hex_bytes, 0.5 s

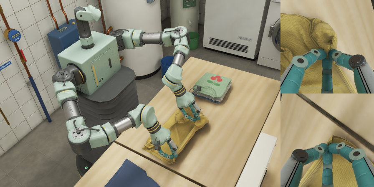R 51 1035 761, 48 83 -29, -68 56 48, 2, tips 0 -7 148, 8 7 147, -8 5 147. L 178 1015 959, 45 85 -28, 70 -53 -49, 2, tips 0 10 148, 7 -5 148, -7 -4 148. Base. Camera 1900, -6 65 75, 100 9 0

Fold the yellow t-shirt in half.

7F28A57B69657F57CBFFF80080080080080080080080080081A74D7C87048167BEFCE800800800800800800800800800800800800
